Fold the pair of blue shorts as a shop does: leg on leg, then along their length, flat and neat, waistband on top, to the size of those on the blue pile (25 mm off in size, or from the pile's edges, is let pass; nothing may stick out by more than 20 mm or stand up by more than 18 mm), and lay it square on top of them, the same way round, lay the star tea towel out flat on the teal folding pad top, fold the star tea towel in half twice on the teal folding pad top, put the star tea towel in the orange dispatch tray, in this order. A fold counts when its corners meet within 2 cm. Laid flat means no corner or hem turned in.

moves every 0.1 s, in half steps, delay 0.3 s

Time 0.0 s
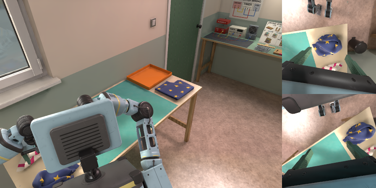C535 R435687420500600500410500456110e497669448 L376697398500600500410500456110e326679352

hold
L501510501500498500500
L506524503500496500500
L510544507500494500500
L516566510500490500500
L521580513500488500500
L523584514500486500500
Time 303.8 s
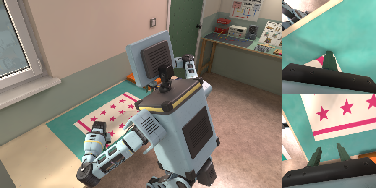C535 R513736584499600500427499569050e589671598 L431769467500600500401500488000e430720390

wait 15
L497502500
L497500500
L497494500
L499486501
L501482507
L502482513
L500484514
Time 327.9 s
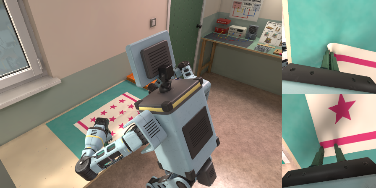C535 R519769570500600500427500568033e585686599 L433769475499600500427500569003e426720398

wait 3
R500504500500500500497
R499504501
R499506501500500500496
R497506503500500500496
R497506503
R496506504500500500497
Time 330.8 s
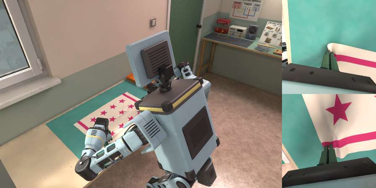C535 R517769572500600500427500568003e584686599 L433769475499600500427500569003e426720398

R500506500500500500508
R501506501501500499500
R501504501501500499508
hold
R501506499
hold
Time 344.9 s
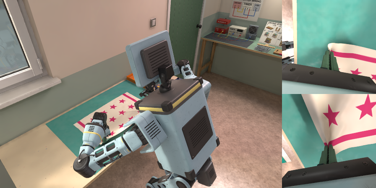C535 R513759573501600500427501569002e582682599 L431758476500600500427500568003e424716400

R490476510 L487470516e487482516
R487472513500498500500 L485464516e483470517
R487470513 L483462517500502500500
R486472514 L479464519e486474520
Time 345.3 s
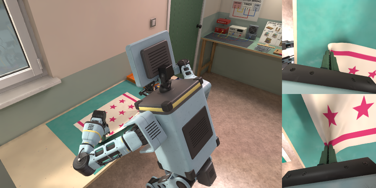C535 R512756575500600500427501569002e582682599 L430755477500600500427500568003e423716402

R483474517501500501500 L478468523e486470520
R482480519 L475476526
R480482520 L473482527e489480526
R479484519e484488499 L471486527e489476523
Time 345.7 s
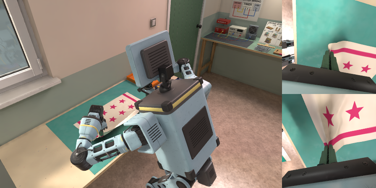C535 R509749578500600500427500568002e582679599 L426747481500600500427500569003e420710406

R478486517 L469484529
R483490514 L473488521
R492496509 L485494513
L492496506
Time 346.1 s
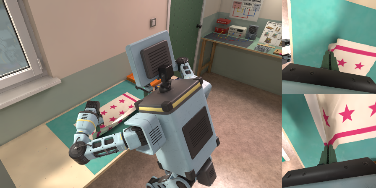C535 R505745582500600500427500568002e579677599 L420743487500600500427500569003e417705411

R499498501 L499498501
hold
hold
hold
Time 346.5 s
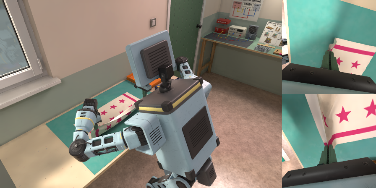C535 R503745583500600500427500568002e577676599 L417741490500600500427500569003e417704414

B505500500
B518500500
B534500501
B546500501
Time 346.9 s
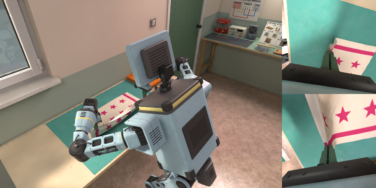C535 R503744583500600500427500568002e577676599 L417741490500600500427500569003e417704414

B550499501
B546499500
B534500500
B517500500
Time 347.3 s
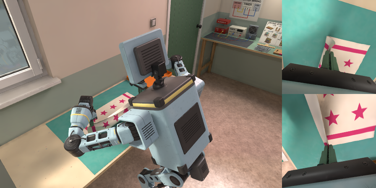C535 R491745594500600500426500568002e568676607 L405742500500600500427500568003e408704422

hold
R506496494
hold
hold
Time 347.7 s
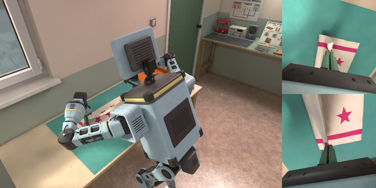C535 R481745603500600500426500568002e557676618 L396742509500600500427500568003e397704433

hold
hold
hold
hold
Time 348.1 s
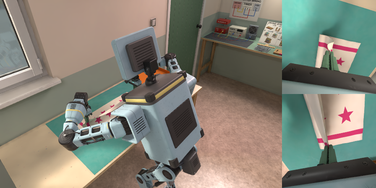C535 R483745602500600500426500568002e557676617 L397742508500600500427500568003e397704432

R497502503 L496502504
R494504509499500499500 L492504509499500499500e497490509
R490508513497500497500 L485506516497500497500e494484517
R486510517496500496500 L478508523496500496500
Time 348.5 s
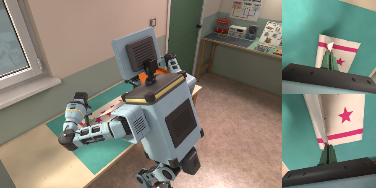C535 R483745602500600500426500568002e557676617 L397741508500600500427500568003e397704433

R485510519496502496500 L476512527496500496500
R482508519496502496500 L476512527496500496500
R485510519497500497500 L475514526496500496500
R485512519497500497500 L475514526497500497500
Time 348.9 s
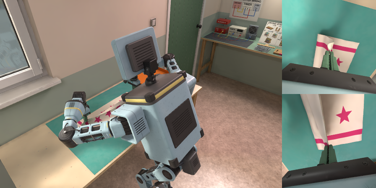C535 R480746605502600498427503568002e554677617 L393743512502600498427503568003e396702436

R485512519496500496500 L476514527497500497500
R485512516496500496500 L478514526496500496500
R485514516496500496500 L476518524496500496500
R485518516496500496500 L475522523497500497500
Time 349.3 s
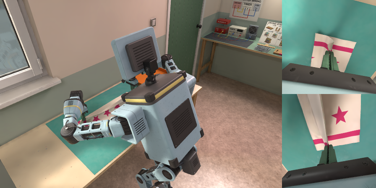C535 R477749608505600495427507568002e550678617 L388746517506600495427508568003e396703444

R485518516497500494500 L476522521497500497500
R485516516497500494500 L479522521496500496500
R485518516496500496500 L479520521496500496500
R485518516497500497500 L479520521496500496500
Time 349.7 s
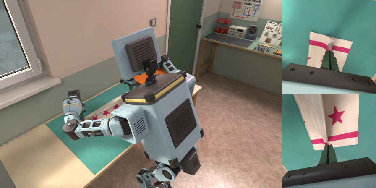C535 R473752612508599491427512568002e545681616 L383750522509599492428512568003e397704452

R487512513497500497500 L483514517
R492508509 L490508510497500500500
L496502504
hold
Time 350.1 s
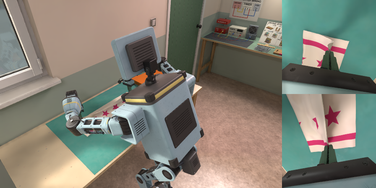C535 R470755615512599489428516567002e539683614 L378755527513599489428517567003e399704460

L500500500
hold
hold
hold
hold
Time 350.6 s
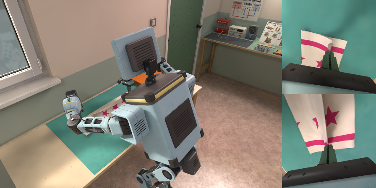C535 R469756616512599488428517567002e537684614 L377755528512598488428517567003e399704463

hold
R497502503 L499504501
R494504506 L496508504
R489510509499500499500 L493514507
R485514510 L489518509
R482516510 L485520510501500499500
R483516511 L482520510
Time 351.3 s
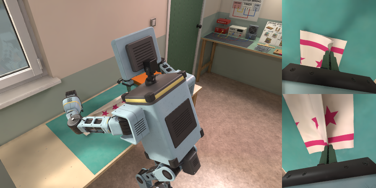C535 R468757617512599488428517567002e537685614 L377756528513598488428517567003e400704464

R486520511 L486522509
R489522511 L490522507
R493518507 L494518506
R496512504 L494512506
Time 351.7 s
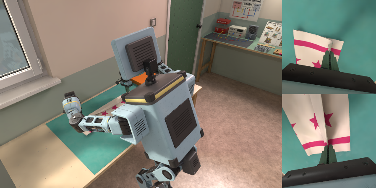C535 R465760619513598488428518567002e532687612 L374761530513598488428518567003e401705467

R499504501501500499500
hold
hold
R500500500
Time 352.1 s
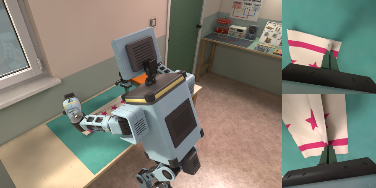C535 R463764620513598488428518567002e529689611 L372764532513598488428518567003e402706470

R500500500500500500514 L500500500500500500514
R500500500499500501509 L500498500500500500509
R503498500 L499494501499500501500
L499492501
R501498499501500501518 L501496501500500500518
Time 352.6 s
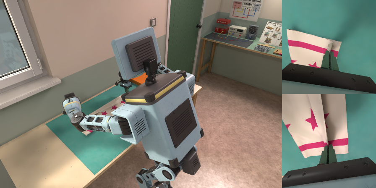C535 R463764620513598488428518567008e529689611 L372764532513598488428517567008e402706470

R499494499503500503500 L499496501501500501500
R499488501504502504500 L497492503504500504500
R499488501504502504500 L497490503504500504500
L499496501
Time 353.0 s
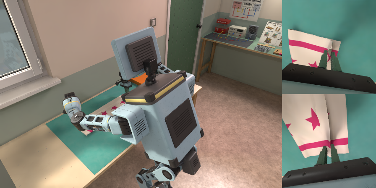C535 R464763620512599488428517567019e530689611 L372763532513598488428517567018e402706471

hold
R499502501
hold
hold
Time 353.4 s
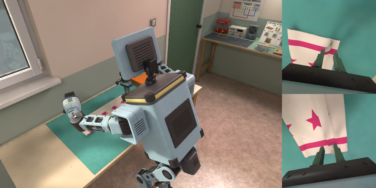C535 R463761620510599490428514568029e532688612 L372761532510599490428514568030e402705469

hold
R500494500501498501505 L500494500503500503505e494492489
R499486501504498504515 L501486499504500504516
R499472501507500507500 L501472499507500507500
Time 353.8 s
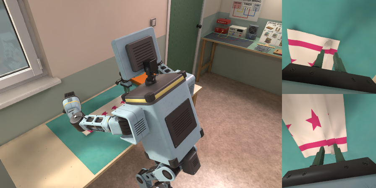C535 R463761620510599490428514568029e531688612 L372761532510599490428514568030e402705469

R500462500509500508503 L506464500509500508500
R501456499507500507500e521468507 L503460500509500508500
R503458497506500506500 L501460499506500506504
R503458500506500506500 L500458497506500506500
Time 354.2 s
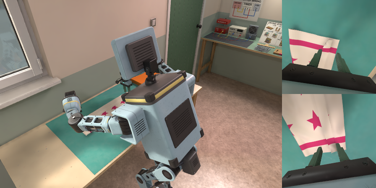C535 R463757620506600494427509568047e533686613 L372757532506600494427509568046e400704466

R503462500504500504503 L501460496504500504500
R501470499503500503500 L500468497503500503500
R500480497503500503500 L499480499503500503500
hold
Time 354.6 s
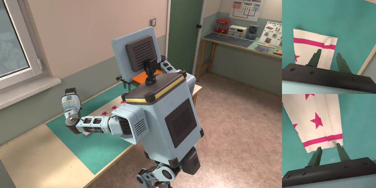C535 R464748620502600499427502568050e538680614 L372749532501600499427502568050e398701461

L500496500
R500500500
hold
R501500499500500500503 L500502500500500500503
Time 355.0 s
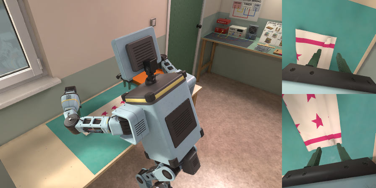C535 R464745620500600500427500568050e540678614 L372745531500600500427499568050e397700459

R504504499499500499500 L503506497499500499500
R508510500499500499496 L508512491499500499496
R517520500497500497500 L514520483497500497500
R524526498497500497496 L517526477497500497500
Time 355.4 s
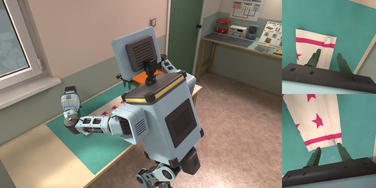C535 R464745620500600500427500568053e540678615 L372745531500600500427500568053e397700459

R527530498497500497496 L517530474496500496496
R525528497497500497496 L518530473496500496500
R527528498496500496496 L520530472496500496496
R525530497496500496496 L520530474496500496500
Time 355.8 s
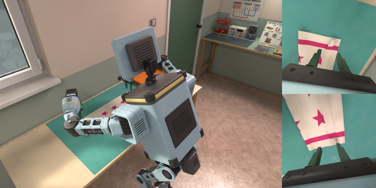C535 R468749619502600498427503568045e542679615 L375749528501600498427502568045e397702456

R521534498497500497496 L517534480497500497496
R516536498499500499496 L511536486499500499500
R510540496499500499496 L508538491499500499496
R506540494500500500496 L506536497
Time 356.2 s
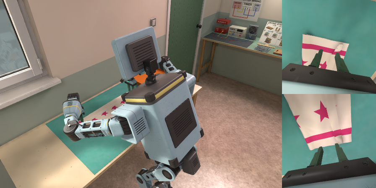C535 R473756619505600496427506568037e545682616 L380756522504600495427506568037e398705451

R503532497500500500497e497508500 L503530500500500500497
R501520499 L500520500e499502499
R501508499 L500510500
hold
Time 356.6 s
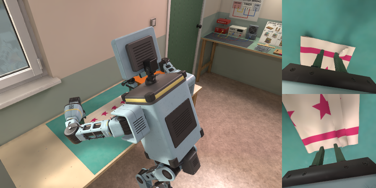C535 R475764618505600495427507568030e546686616 L381764521505600495427507568030e398709449

hold
hold
R497502503 L499502501
R494504503 L496504501501500499500
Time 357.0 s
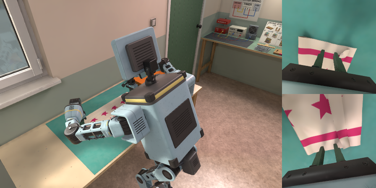C535 R476766618505600495427507568030e546686616 L381766521505600495427507568030e398709449

R492504503 L493504501
R489506506 L490504504
R487504507 L490502510
R487502510 L489502511
R487500513 L487500510
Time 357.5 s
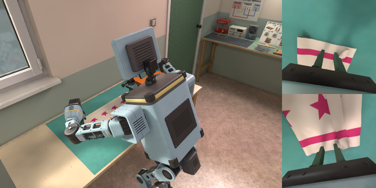C535 R475766619505600495427507568030e545687616 L380766521506600495427507568030e398710449

R486500511 L489502509
R486498511 L490500510
R487498510 L490500510
R489500511 L489500509
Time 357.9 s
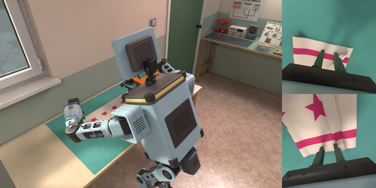C535 R472767621505600495427507568030e542688615 L378767523506600495427507568030e399709452

R489500511 L489502509
R487500510 L489502509
R487500510 L490500510
R487500513 L490500510
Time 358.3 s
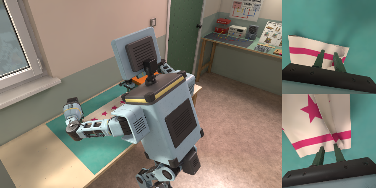C535 R469767623505600495427507568030e539688614 L376767525506600495427507568030e399709455

R486500511 L490500510
R489500511 L489500511
R489500511 L490498510
R490500510 L494498509
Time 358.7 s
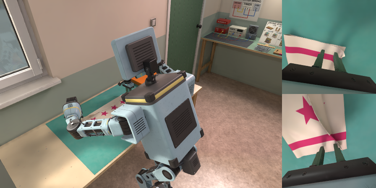C535 R466767625505600495427507568030e536689613 L373767527506600495427507568030e399709458

R493502504 L497500506
R497500503 L497500503
R499500501
hold
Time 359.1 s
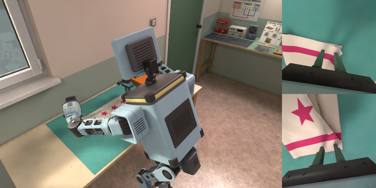C535 R464767628505600495427507568030e533690612 L371767529506600495427507568030e400708461

hold
hold
R499502499503500503496 L500502503503500503496
R497504497506500506500 L499504507506500506500
